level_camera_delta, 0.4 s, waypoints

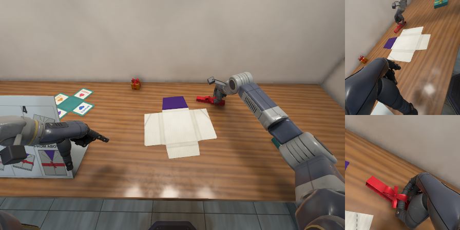R 223 547 595, -17 99 2, 11 0 99, 2, tips 18 34 106, 18 57 108, 6 44 67, -9 40 60, -21 40 54. L -250 411 219, 13 98 -11, -64 0 -76, 72, tips 15 12 123, 15 -106 124, 6 -43 75, -10 -40 66, -21 -39 60. Base. Head 0 48. Camera 565, 0 75 67, 100 0 0

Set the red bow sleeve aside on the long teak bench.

R499466491500500500498t501510495i503489494m500500496r499501497l500501497 L500500500500500500499t500500500i500500500m500500500r500500500l500500500 B500500500 E501500
